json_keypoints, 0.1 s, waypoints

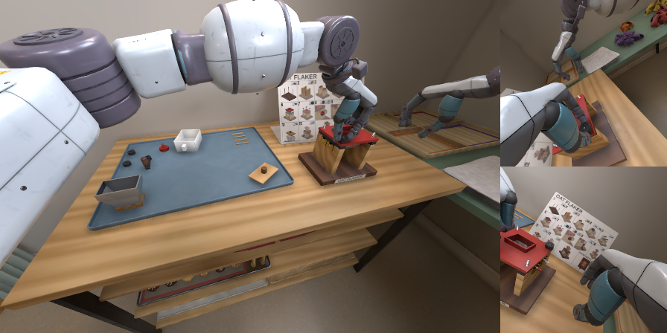R 704 -590 166, 11 5 -99, 99 11 11, 45, tips 22 25 153, 29 90 155, 6 91 154. L 676 -335 166, 0 0 -100, -20 98 0, 8, tips 19 -36 153, 26 -76 155, 9 -54 87. Camera 263 -9 401, 78 -8 -62, -11 -99 0
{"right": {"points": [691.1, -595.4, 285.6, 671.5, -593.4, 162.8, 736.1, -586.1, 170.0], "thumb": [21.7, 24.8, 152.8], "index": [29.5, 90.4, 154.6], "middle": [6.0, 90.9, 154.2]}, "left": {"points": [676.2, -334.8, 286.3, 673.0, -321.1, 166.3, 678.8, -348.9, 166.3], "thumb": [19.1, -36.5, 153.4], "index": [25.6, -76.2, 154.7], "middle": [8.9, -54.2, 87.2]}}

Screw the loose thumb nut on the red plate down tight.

{"right": {"points": [691.0, -595.6, 285.6, 671.4, -593.5, 162.8, 736.0, -586.2, 170.0], "thumb": [21.9, 24.0, 152.9]}, "left": {"points": [676.3, -335.0, 284.7, 673.9, -325.5, 164.7, 678.0, -345.1, 164.7], "thumb": [20.1, -38.5, 152.4], "index": [25.6, -74.2, 153.7], "middle": [8.9, -54.2, 86.5]}}
